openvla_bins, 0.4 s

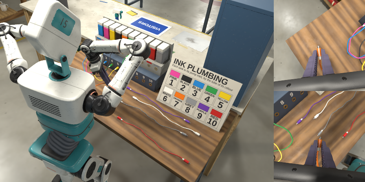R -168 -52 1382, 34 70 63, -4 68 -73, 13. L -485 -201 1528, -19 44 88, 91 -25 32, 13. Base. Camera 1071, 3 -73 -69

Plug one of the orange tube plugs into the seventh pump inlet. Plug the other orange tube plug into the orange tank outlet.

147 106 139 131 91 93 0 152 118 119 127 160 157 0 128 128 128
